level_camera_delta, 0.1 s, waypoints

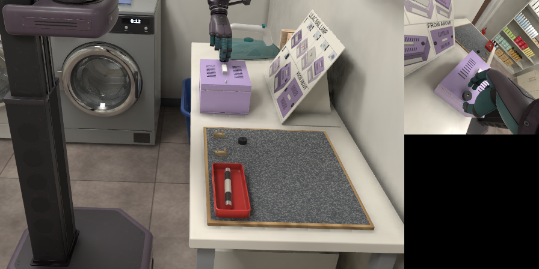R 103 552 1514, 0 100 0, 14 0 -99, 40, tips 15 19 124, 23 74 125, 6 74 125, -10 40 65, -21 39 57. Base. Camera 685, 3 50 86, 100 -5 0

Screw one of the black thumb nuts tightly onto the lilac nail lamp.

R499499501500399500499t500500500i500500500m500500500r500500500l500500502 B500500500
